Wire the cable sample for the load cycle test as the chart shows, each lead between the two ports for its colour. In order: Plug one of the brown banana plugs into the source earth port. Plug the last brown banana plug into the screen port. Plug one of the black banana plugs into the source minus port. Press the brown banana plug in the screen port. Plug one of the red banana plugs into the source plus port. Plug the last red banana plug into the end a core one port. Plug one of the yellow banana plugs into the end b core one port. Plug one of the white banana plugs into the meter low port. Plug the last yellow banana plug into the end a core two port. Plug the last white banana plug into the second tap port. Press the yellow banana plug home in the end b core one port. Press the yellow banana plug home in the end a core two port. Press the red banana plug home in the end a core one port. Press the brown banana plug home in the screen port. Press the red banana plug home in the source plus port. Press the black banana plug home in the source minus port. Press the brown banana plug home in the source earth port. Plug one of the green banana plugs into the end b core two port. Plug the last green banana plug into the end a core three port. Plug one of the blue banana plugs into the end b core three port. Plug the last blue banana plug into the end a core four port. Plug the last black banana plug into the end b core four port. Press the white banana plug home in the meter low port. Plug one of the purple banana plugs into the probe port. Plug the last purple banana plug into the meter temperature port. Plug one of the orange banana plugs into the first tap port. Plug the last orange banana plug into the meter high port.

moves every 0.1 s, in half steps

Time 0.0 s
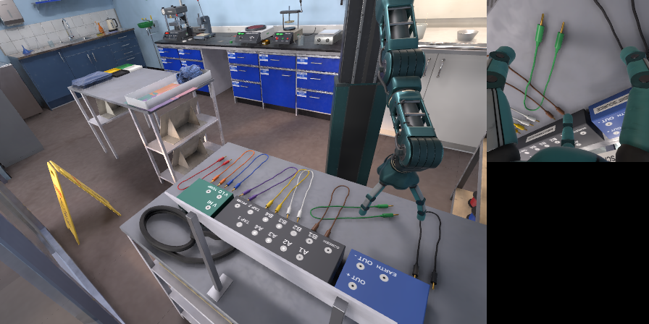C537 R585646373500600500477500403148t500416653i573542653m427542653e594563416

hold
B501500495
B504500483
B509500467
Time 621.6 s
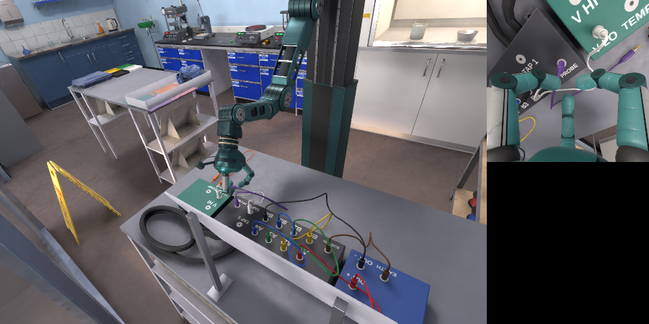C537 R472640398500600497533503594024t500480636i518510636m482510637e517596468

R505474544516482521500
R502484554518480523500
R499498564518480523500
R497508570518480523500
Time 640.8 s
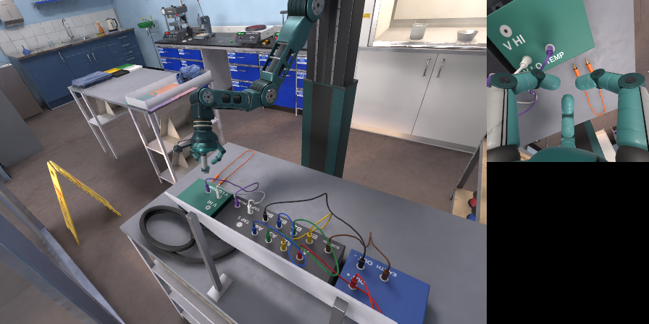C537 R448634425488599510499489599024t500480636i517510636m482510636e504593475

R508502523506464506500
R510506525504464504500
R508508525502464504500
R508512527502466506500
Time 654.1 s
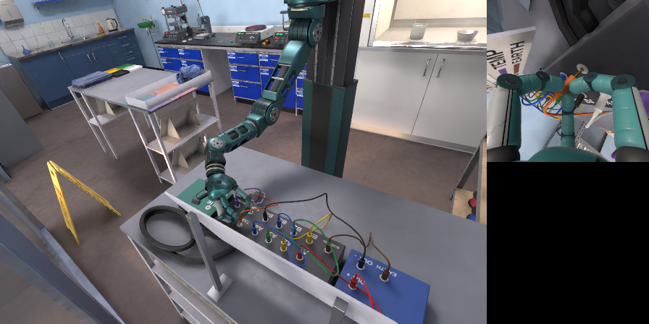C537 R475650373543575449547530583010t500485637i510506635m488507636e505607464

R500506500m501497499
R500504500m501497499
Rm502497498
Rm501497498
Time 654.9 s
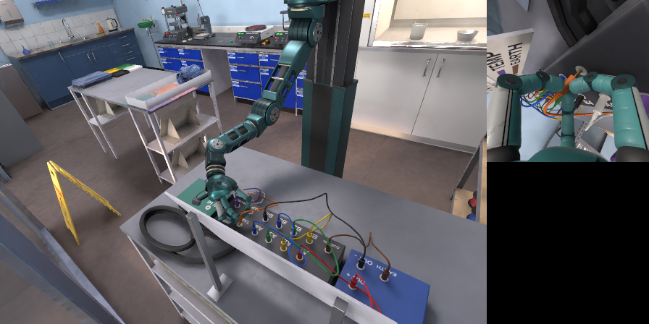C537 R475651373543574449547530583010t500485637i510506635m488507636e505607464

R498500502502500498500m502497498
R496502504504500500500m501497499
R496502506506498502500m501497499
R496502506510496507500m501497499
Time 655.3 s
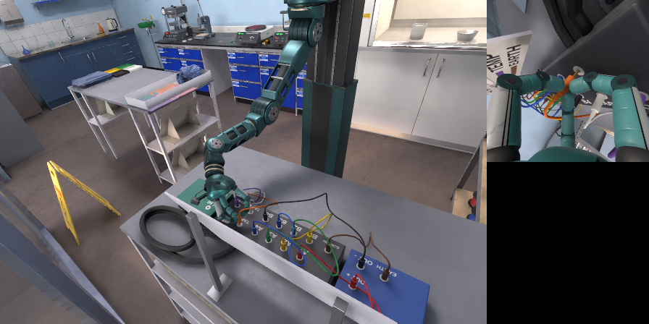C537 R474651374543576452546527584010t500485637i510506635m487507636e504606464

R496504506511496509500m502497498
R496504504513498511500m502497498
R496502504515498513500m502497498
R498500502515498513500m502497498
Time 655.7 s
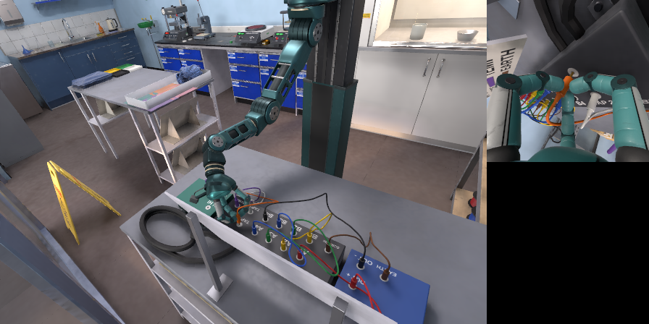C537 R473651375538583459543523587011t500485637i510506635m487507636e504604462

R500500500515498513500m502497498
R500500500515498513500m502497498
R500500500515498511500m502497498
R500502500509498509500m502497498
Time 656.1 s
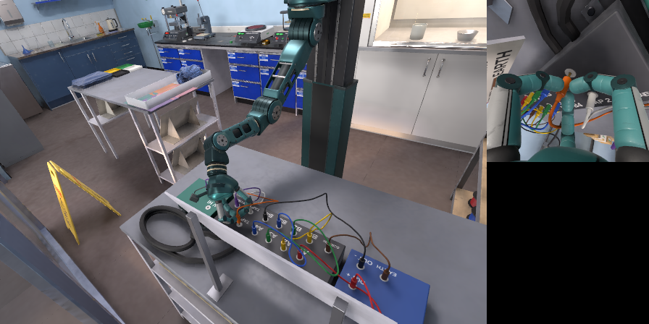C537 R473651375529591470540517590011t500485637i510506635m487507636e505603459

hold
R500502500502500500500
hold
hold
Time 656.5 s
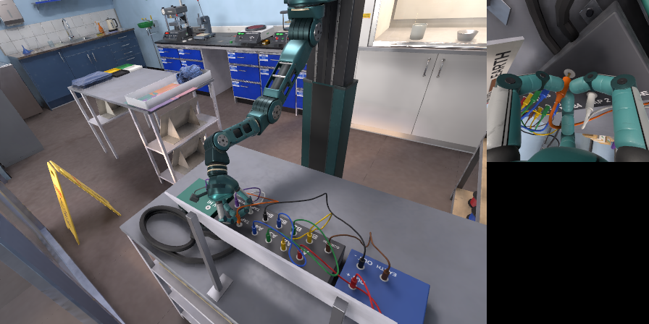C537 R473651375529591471539516591011t500485637i510506635m487507636e506602458

hold
hold
Rt500501499i501501501m502499499
Rt500498499i504502501m499501500
Rt500496500i506504502m496502501
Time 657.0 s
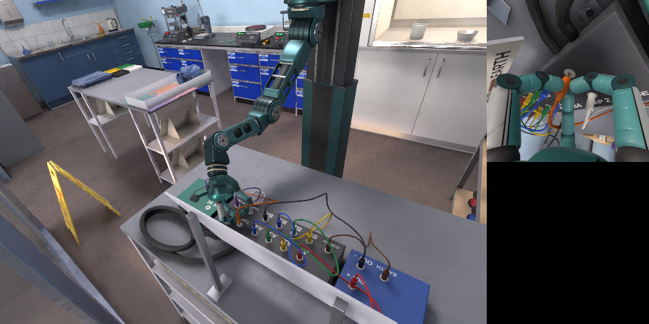C537 R473651375529591471539516591011t500485637i511506635m487507636e506602458

R500500500t500496500i506503501
Rm497502500
hold
hold
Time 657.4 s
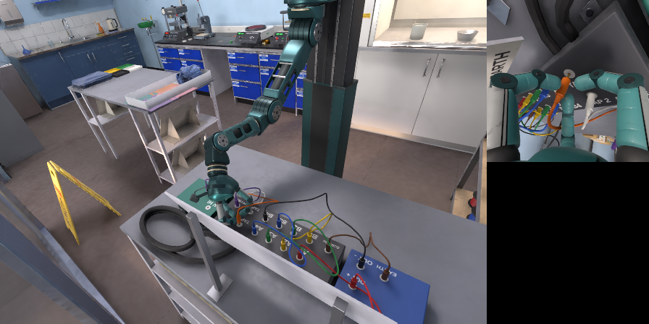C537 R473652375529591471539516591022t500481636i517510636m483510636e506602458

hold
R500498498504498504500
R500498498507494511500
R502498496513490517500
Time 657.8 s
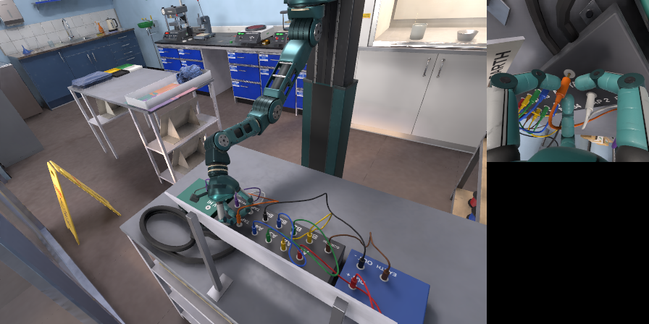C537 R473651375526593474537515592022t500480636i517510636m483510636e506602457

R504496494516488523500
R505496492520486526500
R505496492520486526500
R504496494518488521500
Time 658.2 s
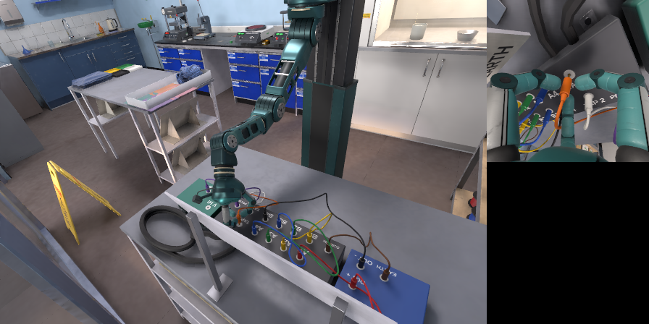C537 R473651374511599489526507596022t500480636i517510636m483510636e509597452

R502498496513490517500
R500498498507494511500
R500500500
hold
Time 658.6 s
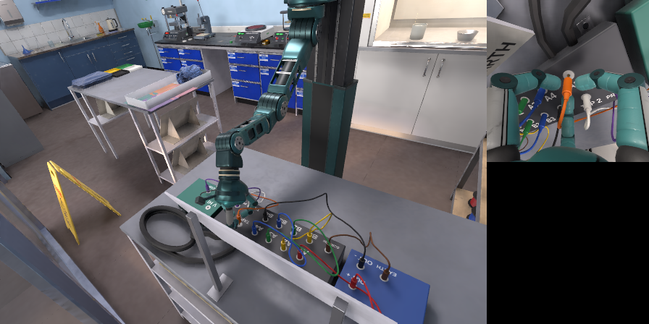C537 R473650374503600496521503598022t500480636i517510636m483510636e510595449

hold
R502500500t500502500i499499500m501499500
Rt500505500i496498500m504498500
R502500500t500505500
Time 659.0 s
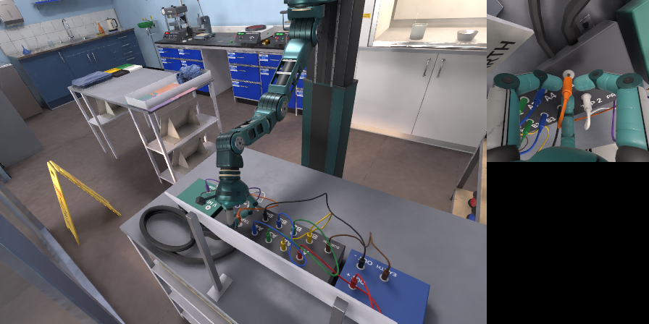C537 R474651374503600496521503598017t500484636i515509636m485509636e511596449

Rt500505500i496498500m504498500
Rt500504500i496498500m504498500
Rt500504500i496498500m504498500
Rt500499500i496498500m499500500
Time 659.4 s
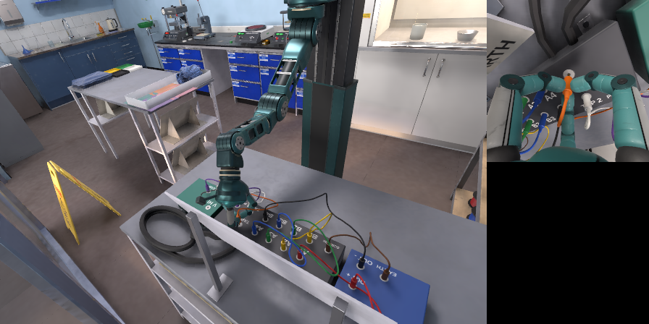C537 R474651374503600496521503598009t500488637i511506637m488507637e511596449

Ri496497500
Rt500506496i493496495m508495494
Rt500512492i487493488m516491488
Rt500512492i487493488m516491488
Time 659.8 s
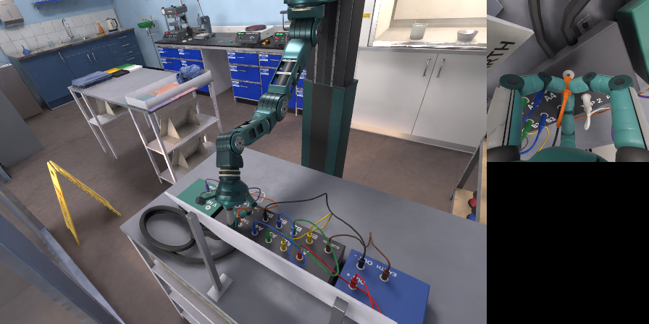C537 R473651374503600496521503598007t500488636i509505636m488507636e511596449

hold
R502504500
R502506500
R502510500t500512492i486492488m516491488
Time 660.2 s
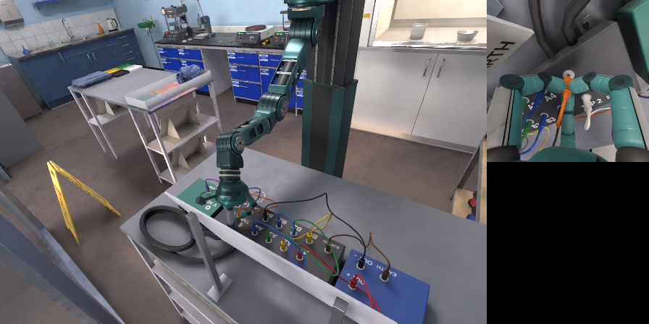C537 R473651374503600496521503598007t500488636i509505636m488507636e511596449

R500512500t500513491i485491486m518490486
R500514500t500515489i483490484m519489484
R502514500i482490483m520488483
R502514500
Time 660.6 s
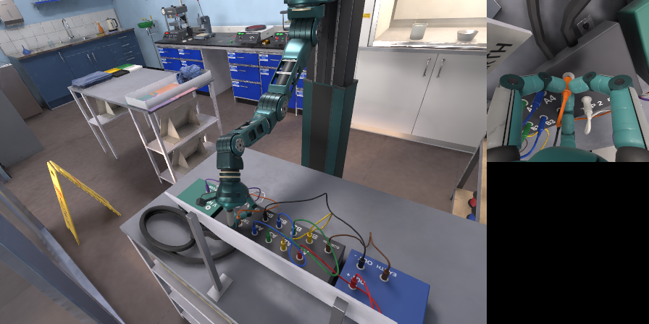C537 R473652374503600496521503598007t500488636i509505636m488507636e511596449

R502514502
R504516502
R504518502
R504520502502500498500
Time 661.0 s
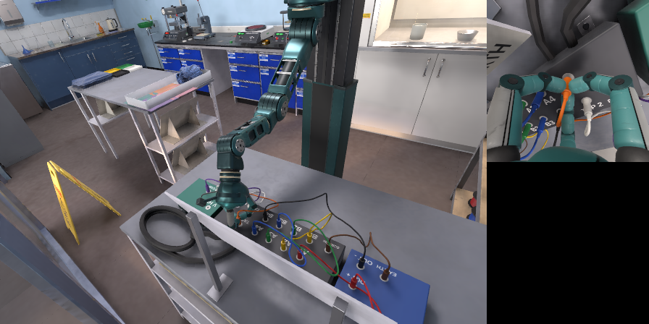C537 R473653374503600495521504598007t500488636i509505636m489507636e511596449

R504522502
R504524502
R504526502
R504524500
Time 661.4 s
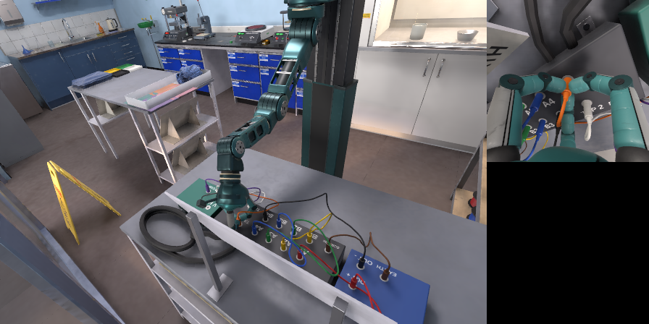C537 R473654374503600495521504598007t500488636i509505636m489507636e510596449

R506522502
hold
hold
R504518502
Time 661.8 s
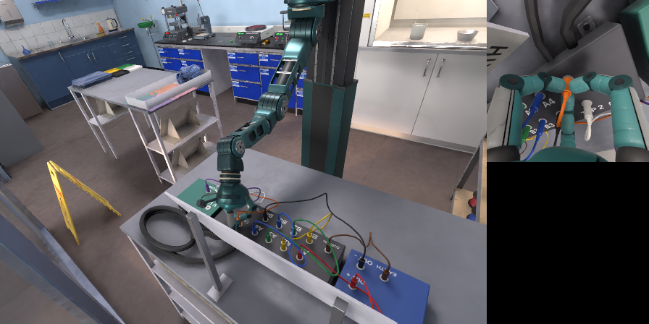C537 R473654374503600495521504598007t500488636i509505636m489507636e511596449

R502512502
R502504502
R502496502
hold
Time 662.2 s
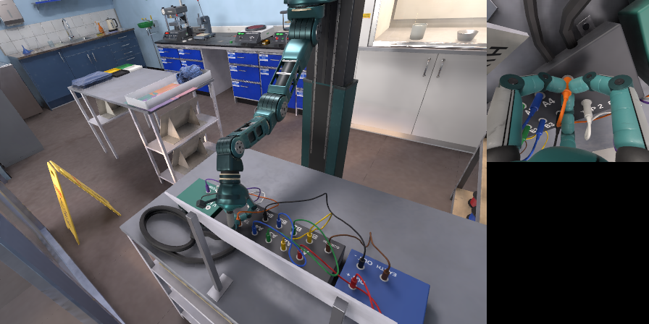C537 R473654374503600496521503598007t500488636i509505636m489506636e510596449

Rt500514490i483490485m518489485
Rt500513491i485491487m517490487
Rt500514490i484491485m518490486
Rm518489485
R502500500t500509492i489494489m513492489
R502502500t500500497i500500496m503499496
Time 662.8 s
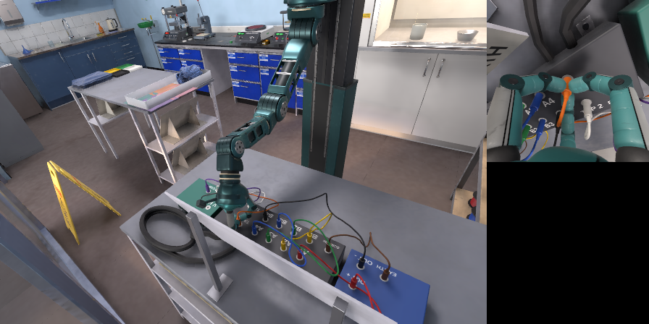C537 R473654374503600496521503598007t500488637i509505636m489506636e510596449

Rt500493501i507504500m495503500
Rt500492501i509505501m493504501
Rt500492501i509505502m493504502
Rt500497500i504502501m496502501
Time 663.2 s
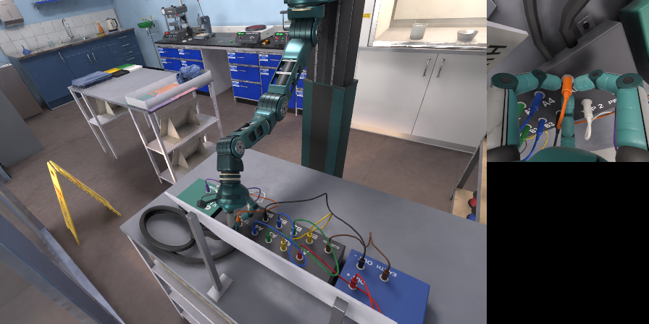C537 R473654374503600496521503598023t500480637i517510636m483510636e510596449

Rm499500500
Rt500501500
R500496500
R500480500
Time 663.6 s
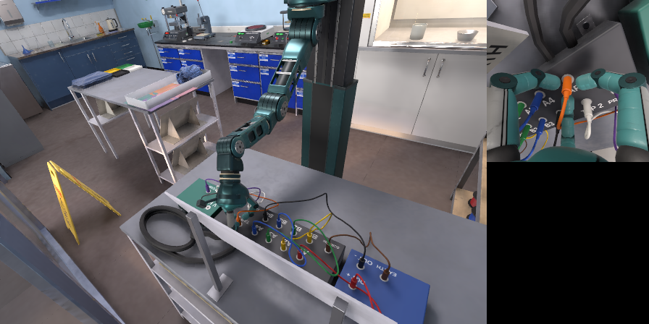C537 R473653374503600496521503598024t500480637i518510637m482510637e511596449

R500462502
R499438508
R497422516
R494422532502498504500
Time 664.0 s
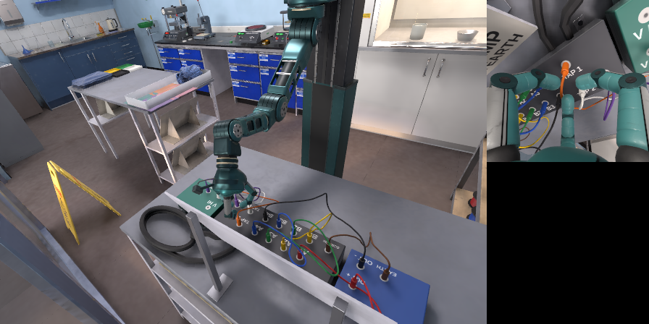C537 R473642376503600496521503598024t500480637i518510637m482510637e510596450

R488432549503494510500
R485452567505490516500
R482466579506488521500
R481482585506490521500
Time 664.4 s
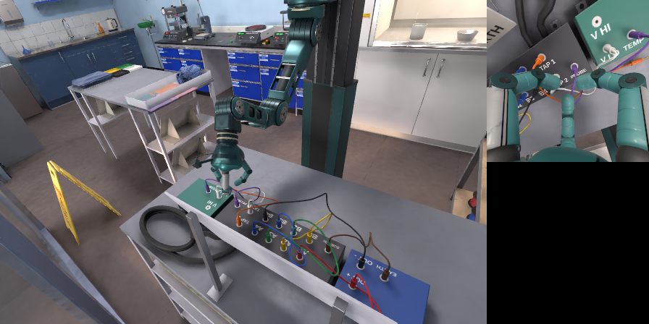C537 R470629391490599498513503599024t500480637i518510637m482510636e511604456

R483492587507490519500
R483502589507492515500
R483508589507492515500
R485516587507492515500
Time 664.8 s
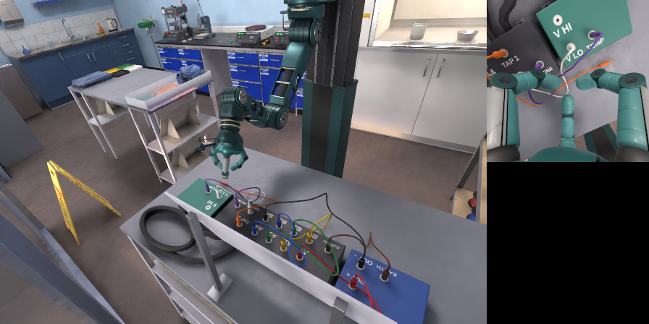C537 R466630410478597501507501600024t500480637i518510637m482510636e513614466

R485524585507492515500
R483532583509492515500
R484540579509492517500
R482550571509492517500
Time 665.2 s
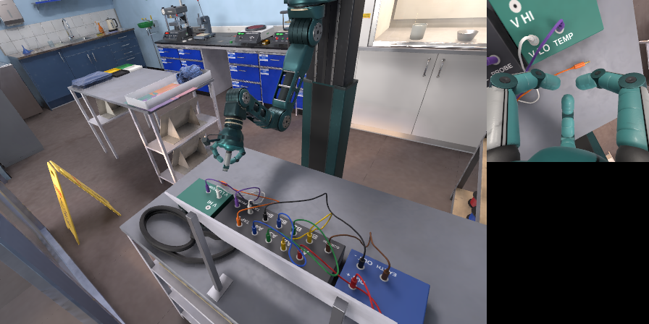C537 R463636426468595503502497600024t500480637i518510637m482510636e517623478

R481558563509490517500
R478566550511490517500
R477574538511490519500
R474580524511490519500
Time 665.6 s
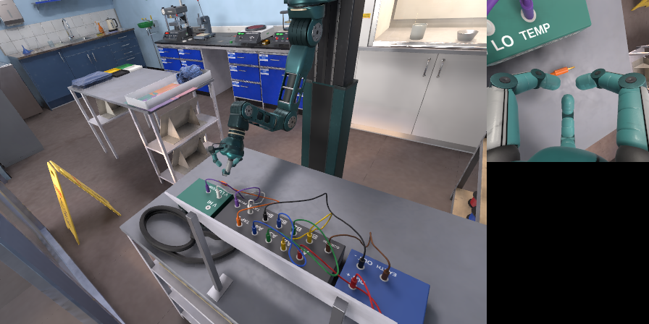C537 R457652438454588507494489599024t500480637i518510637m482510636e525630489

R473580514509492517500
R480566502505496510500
R488548497
R494524496
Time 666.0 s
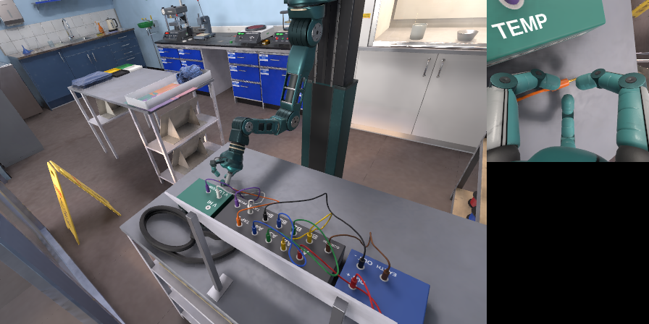C537 R453664439448585509493484599024t500480637i518510637m482510637e529632492

R498508498
hold
hold
R500508498502500500500
R498518498504502498500
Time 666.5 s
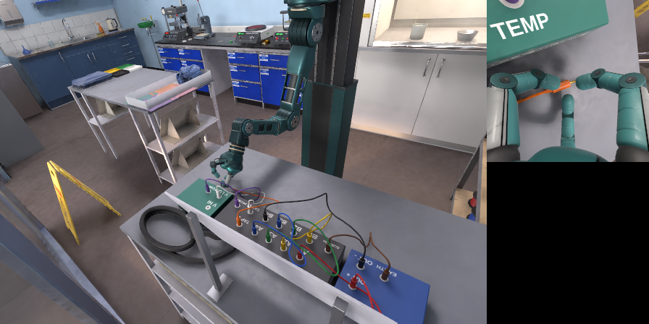C537 R453665438448585510492484598024t500480637i518510637m482510636e529632492

R498518498
R498516500504500498500
R500512502
R502508502504500498500
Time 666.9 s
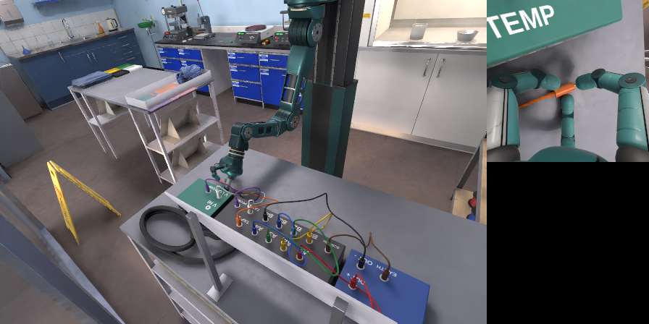C537 R453669438449585512493482598024t500480637i518510637m482510636e528632492

R504504506504502498500
R505504508504504498500
R509504511504508498500
R509502513504512498500
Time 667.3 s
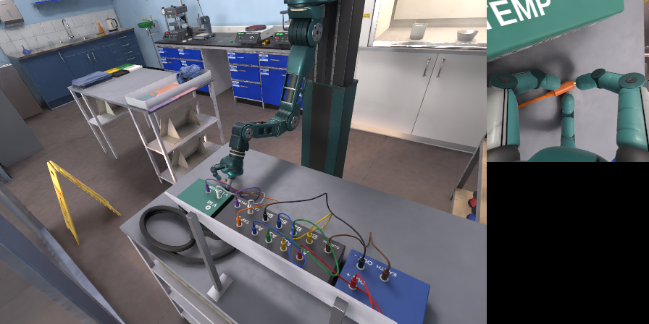C537 R454669440451586517496479598023t500480637i518510637m484509636e529632491

R509502511504514498500
R509502509502514498500m498501502
R506500504
hold
